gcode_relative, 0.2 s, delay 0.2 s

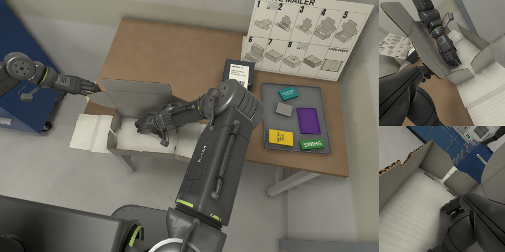R 448 -15 813, 1 3 -100, 12 99 3, 81, tips 13 -9 103, 17 86 105, 3 88 105, -11 87 102, -24 85 87. L 476 223 940, 0 0 -100, -24 97 0, 81, tips 13 31 89, 17 -110 90, 4 -110 91, -11 -111 88, -25 -103 72. Base. Camera 124 -215 1652, 41 6 -91, 17 -98 1

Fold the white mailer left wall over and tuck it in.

T1 G91 G1 X0.0 Y0.0 Z0.0 A0.0 B0.0 C0.0 S67.9
T1 M100 (middle) 0.9 -1.1 0.1
T2 G91 G1 X11.8 Y6.3 Z-1.6
